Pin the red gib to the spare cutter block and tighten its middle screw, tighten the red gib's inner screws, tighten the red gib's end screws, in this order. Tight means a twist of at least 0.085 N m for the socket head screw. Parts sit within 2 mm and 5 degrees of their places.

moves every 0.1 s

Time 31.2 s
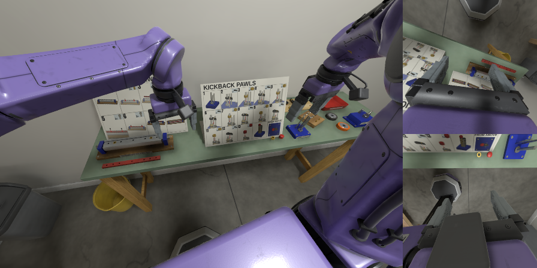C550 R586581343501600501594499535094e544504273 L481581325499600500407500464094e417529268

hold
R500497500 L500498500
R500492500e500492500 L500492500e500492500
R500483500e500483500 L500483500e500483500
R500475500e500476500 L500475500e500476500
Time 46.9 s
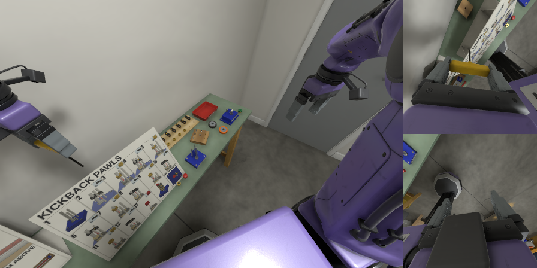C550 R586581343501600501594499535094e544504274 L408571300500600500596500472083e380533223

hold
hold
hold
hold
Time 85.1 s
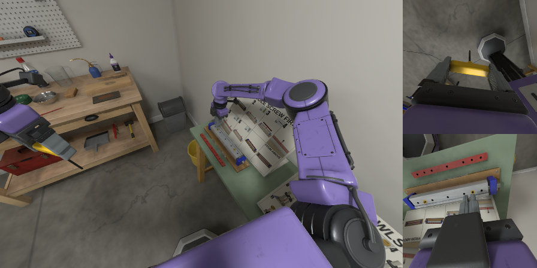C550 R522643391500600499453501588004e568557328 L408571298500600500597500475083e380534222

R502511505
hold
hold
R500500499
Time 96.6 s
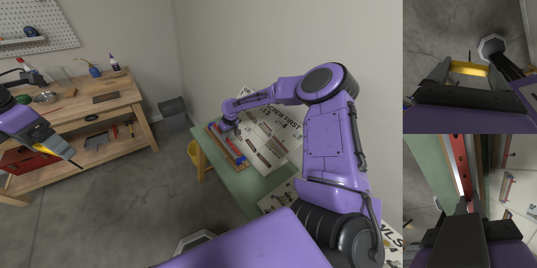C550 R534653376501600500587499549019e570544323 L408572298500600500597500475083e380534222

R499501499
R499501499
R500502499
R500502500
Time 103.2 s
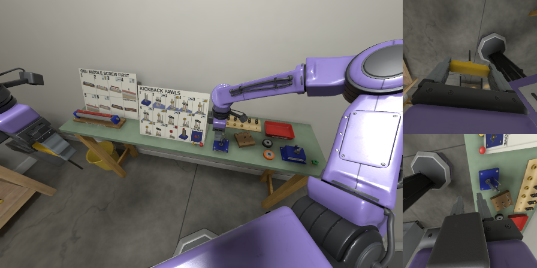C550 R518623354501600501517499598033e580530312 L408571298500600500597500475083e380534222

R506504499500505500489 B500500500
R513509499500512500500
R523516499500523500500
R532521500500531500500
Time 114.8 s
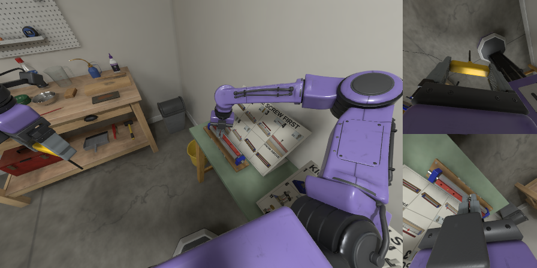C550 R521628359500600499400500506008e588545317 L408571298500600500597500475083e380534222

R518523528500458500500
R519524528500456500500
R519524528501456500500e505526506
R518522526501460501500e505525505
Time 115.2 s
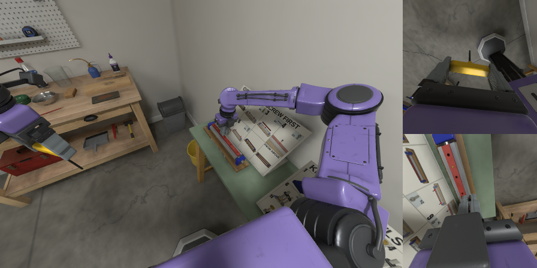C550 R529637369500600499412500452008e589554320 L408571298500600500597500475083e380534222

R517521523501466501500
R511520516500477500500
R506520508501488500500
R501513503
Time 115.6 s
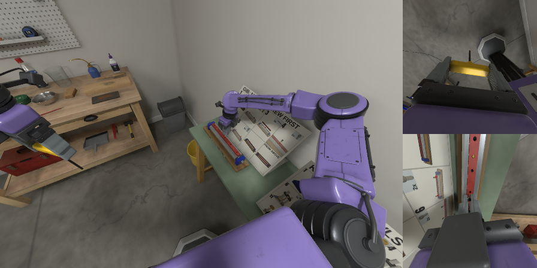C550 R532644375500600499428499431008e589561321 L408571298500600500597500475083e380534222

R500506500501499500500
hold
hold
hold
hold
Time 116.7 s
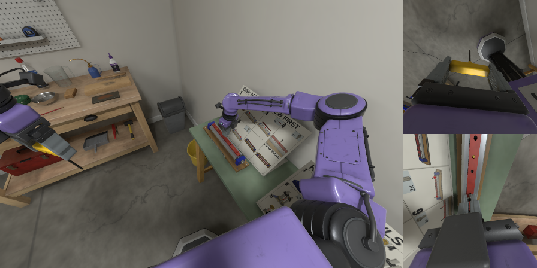C550 R533646375500600500429500430008e589561322 L408571298500600500597500475083e380534222

R500505499
R500504499
R500504499
R500504499
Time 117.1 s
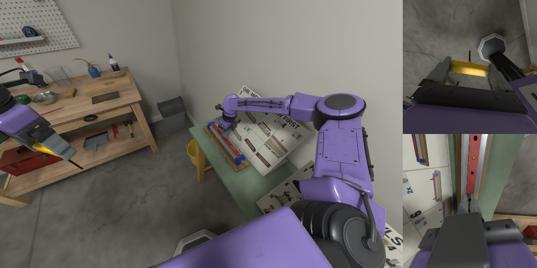C550 R533648374500600500429500430008e589562322 L408571298500600500597500475083e380534222

R500504500
R500503500
R500502500
hold
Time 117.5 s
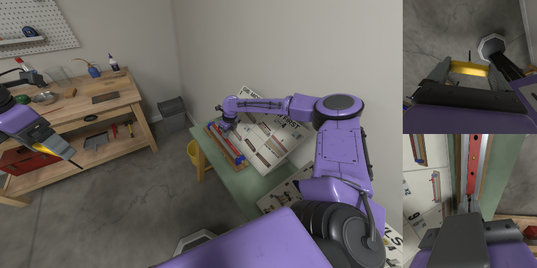C550 R533649374500600500429500430008e589562322 L408571298500600500597500475083e380534222

hold
hold
R500502500
R500503500
R500505500
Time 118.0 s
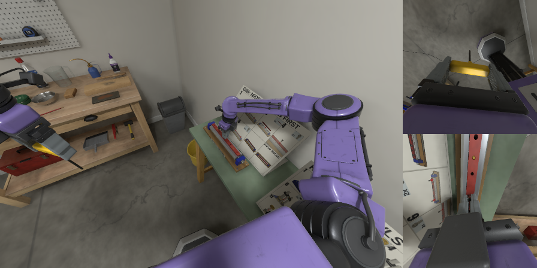C550 R533650374500600500429500430008e589563322 L408571298500600500597500475083e380534222

R500504500
R500503500
R500502499499504500500
R500500499500524500500
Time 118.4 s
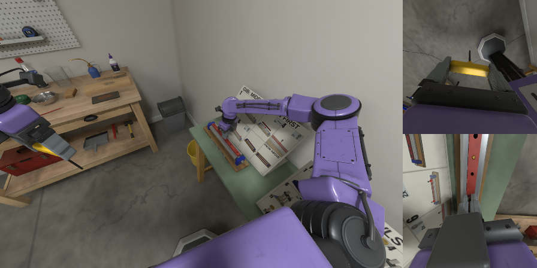C550 R533651375500600500426500433008e588563323 L408571298500600500597500475083e380534222

R500501499500548500500e496494501
R500500499500564500500
R500500499500569500500
R500500499500569500500e493489501
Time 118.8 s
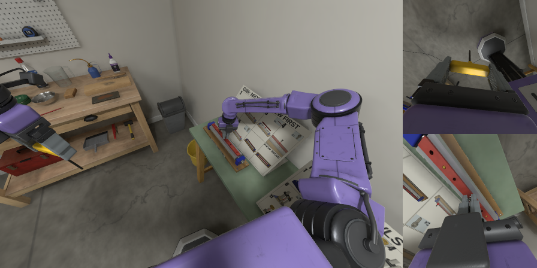C550 R532651375500600500400500494008e586559323 L408571298500600500597500475083e380534222

R499500499500569500500
R499500499500569500500
R499501499500569500500
R498501499500569500500e488487501
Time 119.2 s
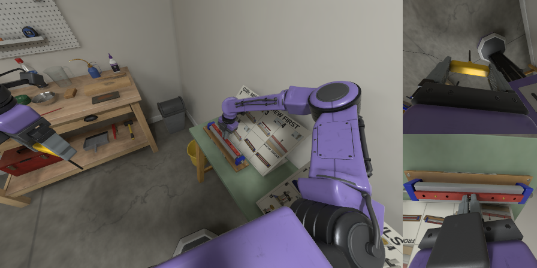C550 R532651375500600501442499581008e582554323 L408571298500600500597500475083e379534222

R498501499500569500500
R498501499500569501500
R498501500500569501500
R498501500500569500500e480484500
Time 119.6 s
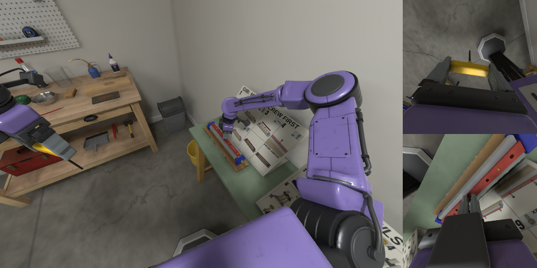C550 R532651376500600501526499596008e577549323 L408571298500600500597500475083e379534222

R498501500500569500500
R498501500500570500500
R498501501500570500500e476485499
R499501501500569500500
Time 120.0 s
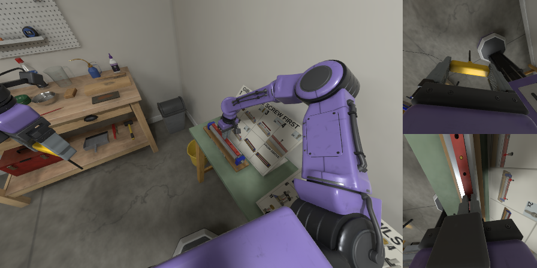C550 R533651376501600500592499539008e569543323 L408571298500600500597500475083e380534222

R499501501501569500500
R499501501501569500500
R499500501501569500500e472490497
R499501501500569500500
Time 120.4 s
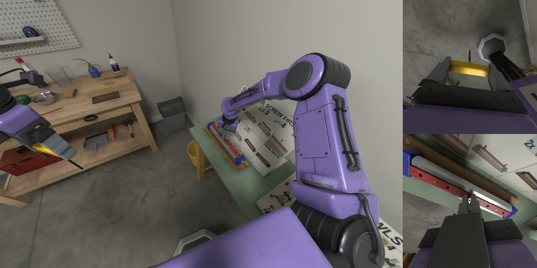C550 R533651376501600500588499453008e559538322 L408571298500600500597500475083e380534222

R499501501500569500500
R499501501500569500500
R500501501501569499500
R500501501501568499500e473498495
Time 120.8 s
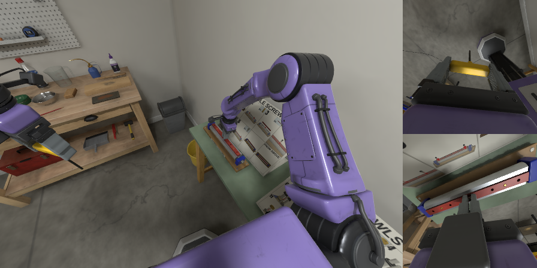C550 R533651375500600499518499402008e548536320 L408571298500600500597500475083e380534222

R500501500500568499500
R500501500500569500500
R499501500500565500500
R499501499500544500500
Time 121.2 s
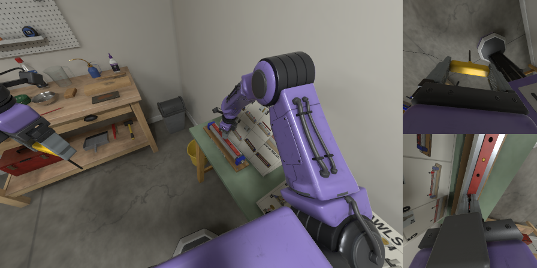C550 R533651375499600499438499422008e539536318 L408571298500600500597500475083e380533222

R499501499500520499500
hold
R499501499500500500500
hold
hold
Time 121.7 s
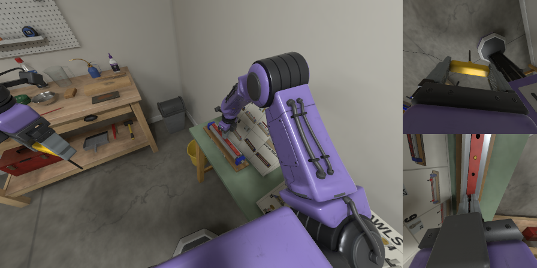C550 R533651375500600500430500429008e536536318 L408571298500600500597500475083e380533222

R499501499500499500515
R499501499500499500510
hold
hold
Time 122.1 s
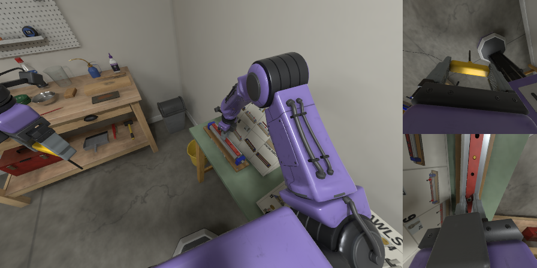C550 R532652374500600500430500428018e536536318 L408571298500600500597500475083e380533222

R501499500500495500500
R501499500499475500500
R501499500499451500500
R500499500500436500500e527498506
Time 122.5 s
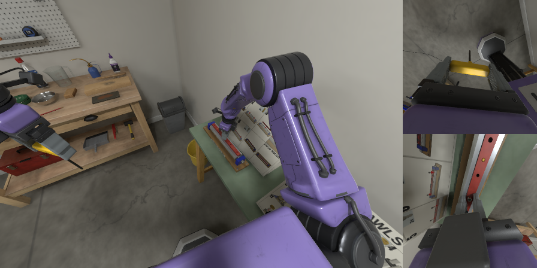C550 R533651374500600499445499417018e539536318 L408571298500600500597500475083e380534222

R501499500500432501500
R501499500500431500500
R501499500500431500500
R500499500500431500500
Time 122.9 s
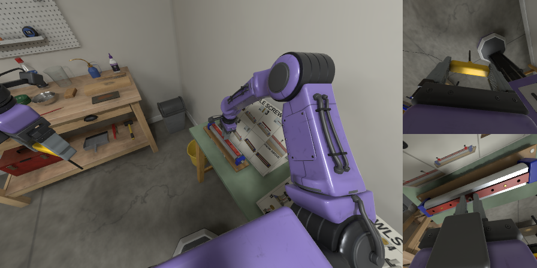C550 R533651375501600500540499408018e549535320 L408571298500600500597500475083e380534222

R500500500499432500500e530506505
R500500500499432500500
R500500500500432500500
R500500500500431500500
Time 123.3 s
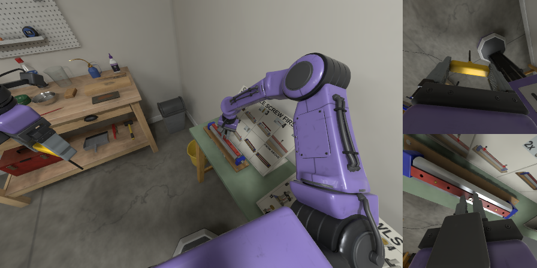C550 R533651376501600500596499473018e560538322 L408572298500600500597500475083e380534222

R500500499500431500500e529514503
R500500499499431500500
R500500500500432500500
R500500500500432500500
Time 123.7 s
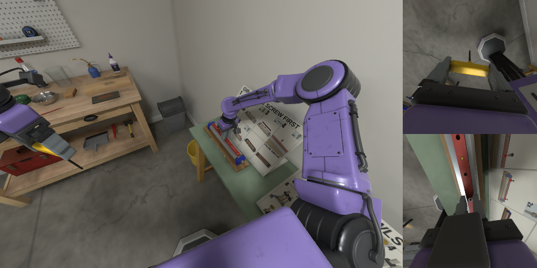C550 R533651376501600500587499550018e570543323 L408571298500600500597500475083e380534222

R500501500500432500500e523518502
R500500500500431500500
R500500500500431500500
R500500500500431500500
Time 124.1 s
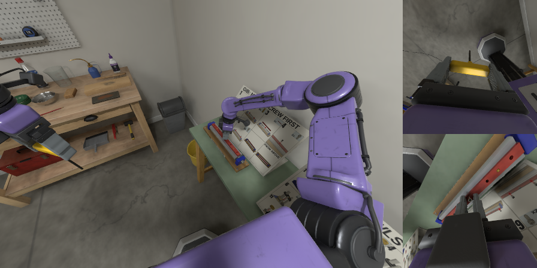C550 R532651376500600501505499600018e578549323 L408571298500600500597500475083e380534222

R500500500500432500500e516518500
R500500499500432500500
R500500499500431500500
R500500499500431500500
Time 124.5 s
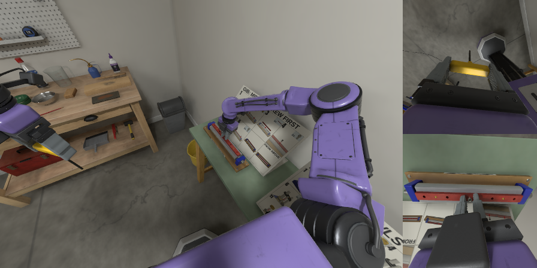C550 R532651375500600500425499567018e584555323 L408571298500600500597500475083e380534222

R500500500500431500500e511516499
R500499500500431500500
R501500500500431500500
R501500500500431500500
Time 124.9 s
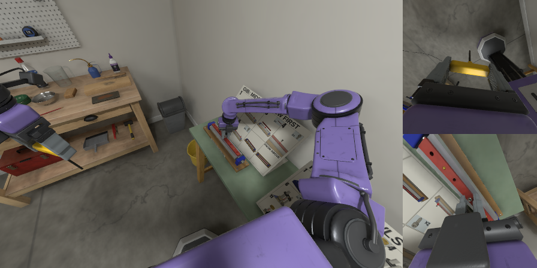C550 R532651374500600500401500483018e587560323 L408571298500600500597500475083e380534222

R500501500499436500500e506512499
R500500500500456500500
hold
R500500500500495500500
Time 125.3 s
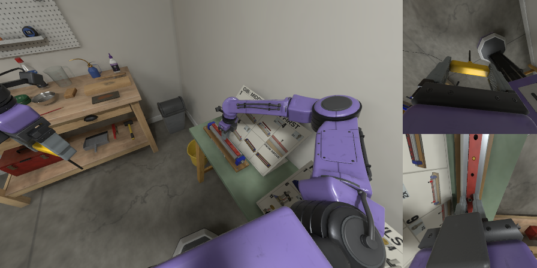C550 R533651374500600499428500431018e589564322 L408571298500600500597500475083e380534222

hold
hold
R500500500500500500482
hold
